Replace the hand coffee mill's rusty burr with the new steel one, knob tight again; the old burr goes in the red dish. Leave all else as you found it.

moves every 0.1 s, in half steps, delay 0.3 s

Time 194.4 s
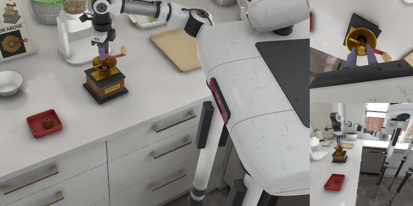C544 R459735560500600501528499596027e547698567

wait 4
R498502499499544502500
R496504499499590502500e498498499
R496506499499612502500
R498506501500614500500e501490498
R498506501500614500500
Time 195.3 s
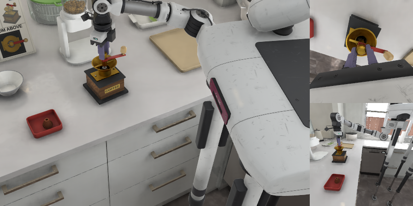C544 R459735560500600501546499589027e547698567

R499504502500616500500e502488499
R499504502500616500500
R499504502500614500500e502490499
R499504502500614500500e505486497
R501504502500614500500
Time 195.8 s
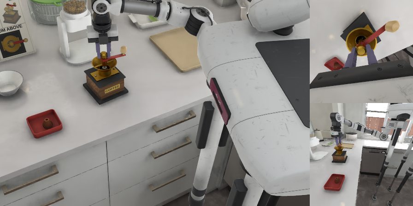C544 R459735560500600500600500498027e547695566

R501504502500614500500e504490499
R502506501500614500500
R504506501500616500500e506486500
R504506499500616500500
R504506499500614500500e507482498
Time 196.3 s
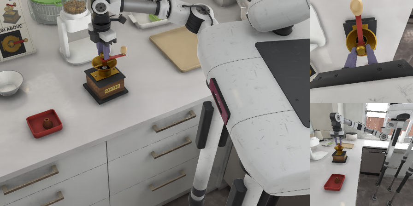C544 R458735560500600500561500421027e547692566

R504506499501614498500
R505506497499614498500e504482495
R505506497499614498500
R505506497499614498500e506482495
R505506497498614499500
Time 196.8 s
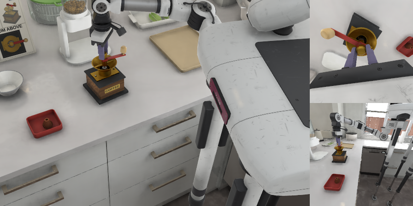C544 R458735561499600500465500406027e548688565

R504506495498614499500e504480495
R504506495498614499500
R502506494498614499500e499504502
R501506496498614499500
R501506496498614499500
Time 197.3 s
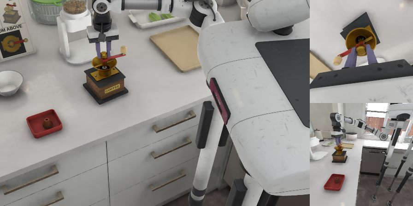C544 R459736561499600500401499490027e549683564

R501506496498606499500e502480492
R501506496498570499500
hold
hold
hold
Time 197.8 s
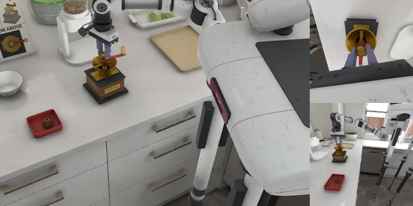C544 R459736561499600501427499569027e549682563

R500500500500500500500
hold
hold
hold
R500500500500500500515
R500500500500500500509
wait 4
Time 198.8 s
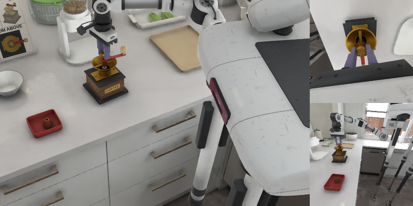C544 R459736561500600501431499573034e550680563

R500502500500482500500
R499504498498442499500
R499506496498404499500e498520508
R499504498500388500500
R500500500502386501500
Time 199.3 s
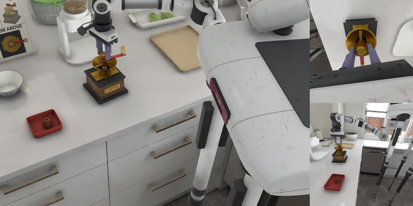C544 R459736561500600500420500560036e549682563

R500500500500386500500e496520505
R500500500500386500500
R501500498500386500500e497514503
R501500498500386500500
R502500501501386498500e495514503
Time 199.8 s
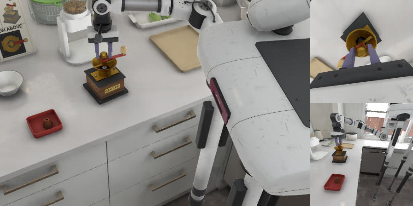C544 R459736560500600500403500475036e549686565

R500500500500386500500
R500500500500386500500e499510502
R501500498500386500500
R500500500500386500500
R500500500500386500500e495516503
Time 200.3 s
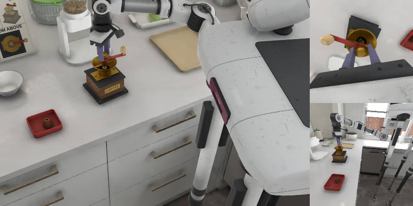C544 R459736560500600499470499405036e548691566

R499502502502386501500
R500500500502386501500e498506501
R500500500500386500500
R501500502500386500500e498506501
R501502502500386500500
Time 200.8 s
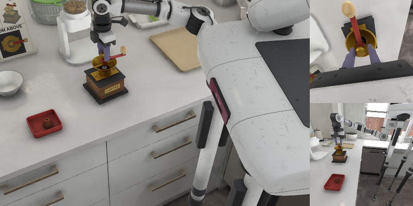C544 R459736560500600500564500423036e547695567

R499502502500388500500e498510501
R500502500500386500500
R500500500500386500500e500504500
R500500500500386500500
R500498500500386500500
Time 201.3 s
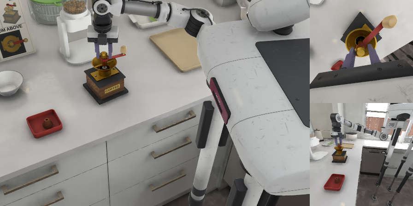C544 R459736560500600500599500513036e547697567

R498500499500386500500e502508501
R500500500500402500500
R500500500500444500500
hold
hold
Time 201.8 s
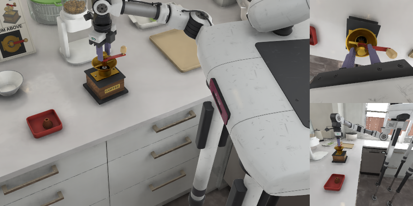C544 R459736560500600500543500590036e546700567

R500500500502500501484
hold
R500500500500500500500
hold
hold
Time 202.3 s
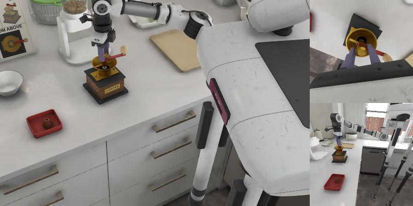C544 R459736560500600501528499596035e546700567

hold
R500500500500518500500
R500500500500558500490e509472498
R502500501500594500500e511462497
R502500501500612500500
R502500501500614500500e505484497
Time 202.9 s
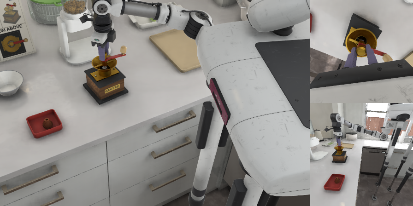C544 R459736560500600501532499595027e546700567

R502500501500614500500
R502498501500614500500e503484497
R502498501500614500500
R502498499500614500500e503484497
R502498499500614500500
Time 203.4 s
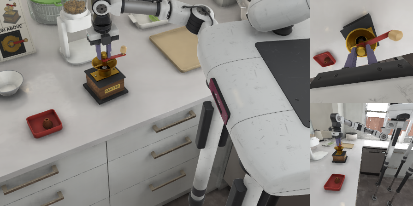C544 R459736560500600500595500532027e547693566

R502498499500616500500e503482497
R502498499500616500500
R502498499500614500500
R502498499500614500500
R502498499500614500500
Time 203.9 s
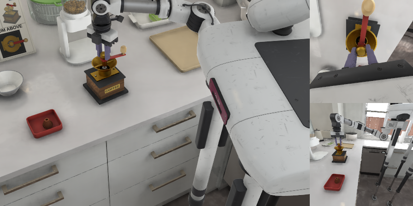C544 R458736560500600500571500429027e548689565

R502498499500614500500e506480495
R502498499500614500500
R502498499500614500500
R502498499500614500500e504480495
R502498499500614500500
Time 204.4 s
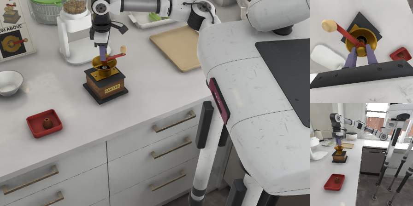C544 R458737560500600500488500401027e548687565

R502498499500614500500
R503498497500614500500
R503498497500614500500e499510504
R501498496500614500500
R501498496500612500500
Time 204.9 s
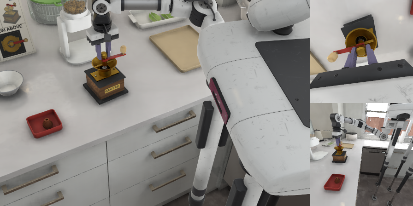C544 R459737561500600500410499457027e549683564

R499498496500612500500e498500499
R499498496500598500500
R499498496500556500500
hold
R499498496500502500500
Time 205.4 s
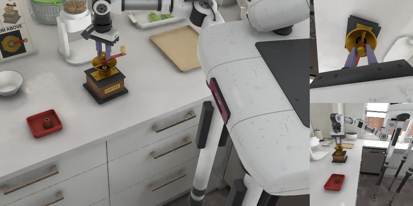C544 R459737561500600500415500553027e549684564

hold
hold
R500500500500500500500
hold
hold
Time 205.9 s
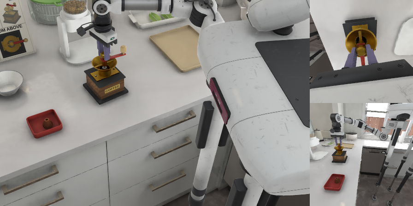C544 R459737561500600500432500573027e549684564

hold
R501500498500498500514
R501500498500498500509
hold
R500500500500500500500
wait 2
R500500500500490500500
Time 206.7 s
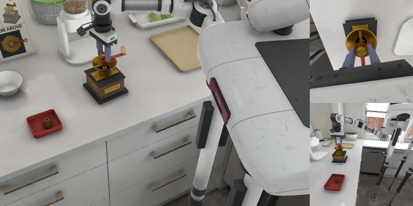C544 R459737560500600500431500573040e549684564

R499498498500450500500
R499498496500410500500e499512504
R501500498500390500500
R502500499500386500500
R500500500498386499500e496520505
